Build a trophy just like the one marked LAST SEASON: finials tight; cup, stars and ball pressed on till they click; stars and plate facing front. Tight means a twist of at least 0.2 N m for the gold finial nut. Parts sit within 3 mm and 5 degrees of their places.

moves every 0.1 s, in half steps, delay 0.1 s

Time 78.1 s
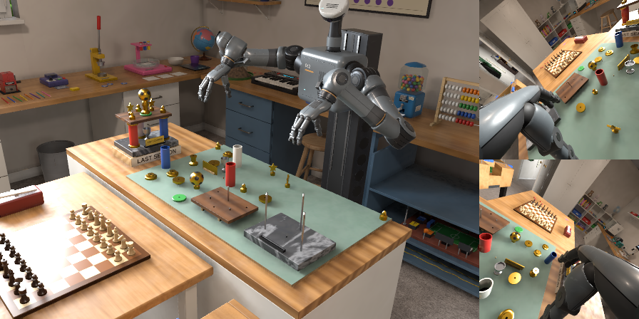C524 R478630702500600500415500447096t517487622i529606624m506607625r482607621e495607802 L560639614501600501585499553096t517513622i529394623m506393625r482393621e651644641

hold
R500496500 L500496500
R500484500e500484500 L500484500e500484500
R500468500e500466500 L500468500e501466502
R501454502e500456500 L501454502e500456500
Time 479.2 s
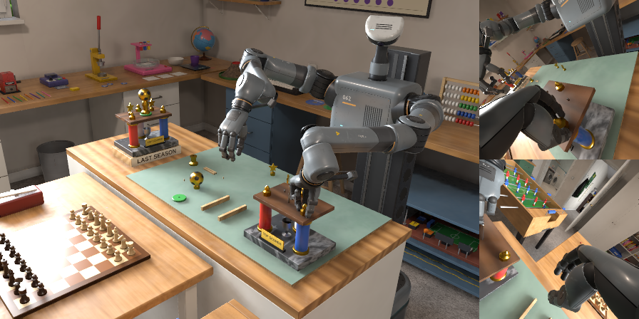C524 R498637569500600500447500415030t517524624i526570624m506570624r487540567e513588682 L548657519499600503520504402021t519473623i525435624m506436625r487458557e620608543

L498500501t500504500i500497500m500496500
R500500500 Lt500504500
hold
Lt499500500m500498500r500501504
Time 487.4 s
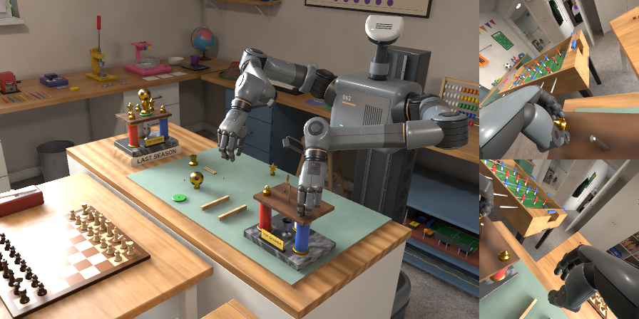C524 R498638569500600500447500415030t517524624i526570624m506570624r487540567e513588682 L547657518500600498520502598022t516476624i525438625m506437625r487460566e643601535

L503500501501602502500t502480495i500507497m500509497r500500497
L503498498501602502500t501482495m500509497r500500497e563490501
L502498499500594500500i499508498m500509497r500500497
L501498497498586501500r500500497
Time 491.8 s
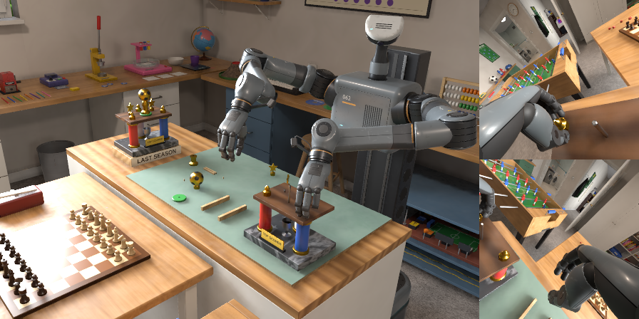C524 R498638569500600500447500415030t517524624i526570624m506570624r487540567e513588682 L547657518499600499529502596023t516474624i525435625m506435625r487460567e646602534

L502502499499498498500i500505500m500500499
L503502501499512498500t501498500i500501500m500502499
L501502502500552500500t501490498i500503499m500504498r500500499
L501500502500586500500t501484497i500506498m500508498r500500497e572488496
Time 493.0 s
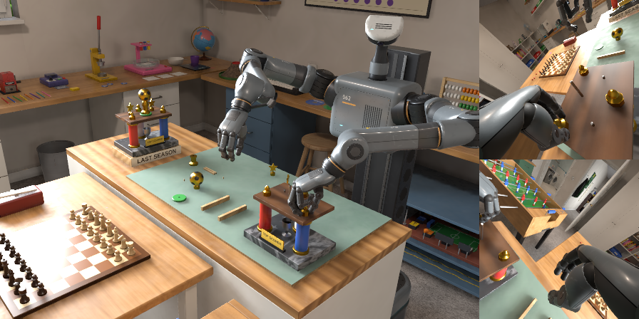C524 R498638569500600500447500415030t517524624i526570624m506570624r487540567e513588682 L547657519498600500600502498018t518473624i525438625m506439624r487460560e659601534

L499498496501594502500
L499498496500600500500t499483495r500499499
L498498497500602500500
Re500500500 L498500497500596500500e373502534
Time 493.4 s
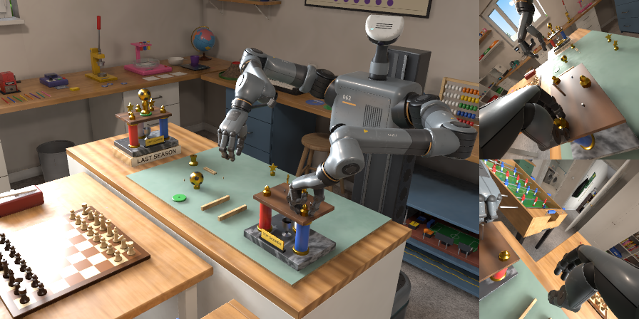C524 R498638569500600500447500415030t517524624i526570624m506570624r487540567e513588682 L547657519498600502576502435018t518472623i525438625m506439624r487459558e645610534

L497500495500590500500t499485496m500508497r500499499
L498498497500562500500t499494499i500504499m500504499
L497498499500526500500t500501500i500501500m500501500r500501500
Lt500501500i500499500m500499500r500501501
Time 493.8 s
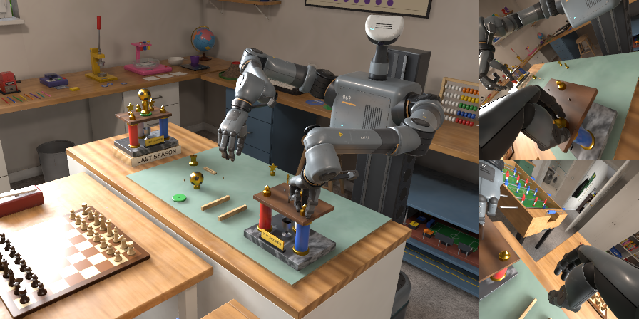C524 R498637569500600500447500415030t517524624i526570624m506570624r487540567e513588682 L548657519499600504523504403018t518472624i525437625m506438625r486458557e621610542

Lt500502500i500499500m500498500
Lt500502499i500498499m500498499
Lt500504499i500497499m500497499
Lt499503500i501494499m500494500r500501504
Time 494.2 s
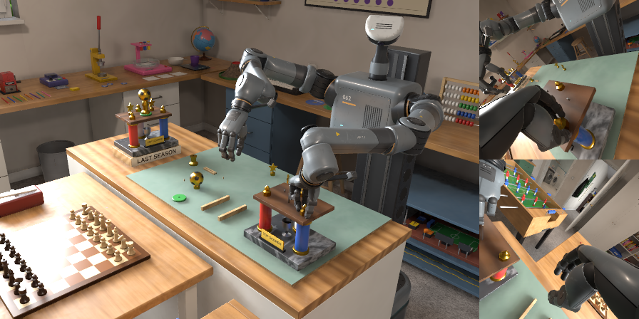C524 R498638569500600500447500415030t517524624i526570624m506570624r487540567e513588682 L547657519499600503521504402023t518475623i525435625m506436625r487458557e620609543

Lt499501500i500495500r500501505
Li500498500r500501506
Lt499499500r500500505
Lr500500504
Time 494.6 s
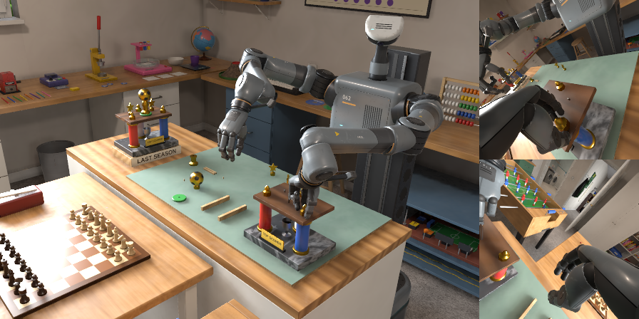C524 R498638569500600500447500415030t517524624i526570624m506570624r487540567e513588682 L547657519499600503521503402031t517477623i526429624m506430625r487460563e620609543

hold
hold
L499500498500460500500e559488473
L500500500500420500500
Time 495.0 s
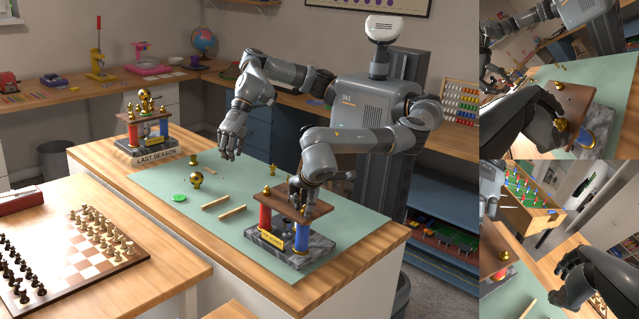C524 R498638569500600500447500415030t517524624i526570624m506570624r487540567e513588682 L547657519499600503521503402030t517476623i526430624m506430625r487460566e620609543

L507500500502406499500
L507498500501404502500
L501500502501404502500e604470486
L499500503501404502500
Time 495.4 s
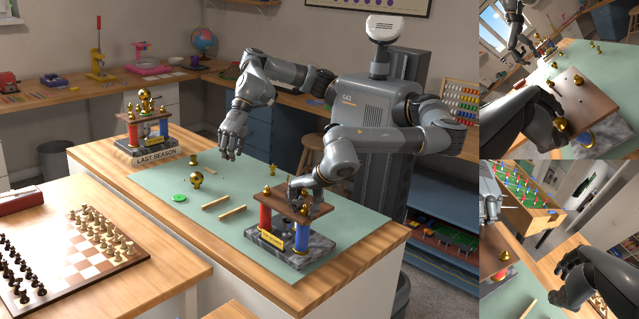C524 R498638568500600500447500415030t517524624i526570624m506570624r487540567e513588682 L547657518499600501582502443030t517476623i526430624m506430625r487460566e650604534

L499500503499412503500
L501500502499420503500
L500498500501422502500
L499500503501424502500
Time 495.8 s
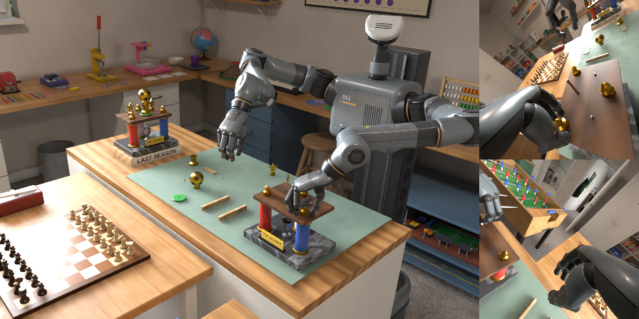C524 R498638569500600500447500415030t517524624i526570624m506570624r487540567e513588682 L547657518499600500600501497030t517476623i526430624m506430625r487460566e659599534

L498500504499424503500e503516498
L498500501498416501500
L500500500500408500500
L500500500498404501500
